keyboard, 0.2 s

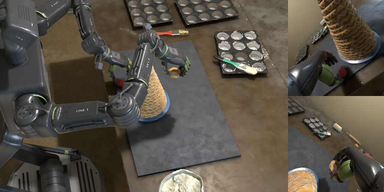R 120 1245 1153, 3 100 1, 97 -3 23, 40, tips 14 16 124, 21 70 125, 4 73 125, -13 64 122, -28 67 109. L -100 1414 1272, 3 100 0, -99 3 -13, 50, tips 15 -14 125, 21 -80 125, 4 -79 125, -12 -80 122, -27 -82 109. Base. Camera 2288, 0 77 63, 100 0 0

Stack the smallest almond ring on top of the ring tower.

R> a41 r21 w8 x15
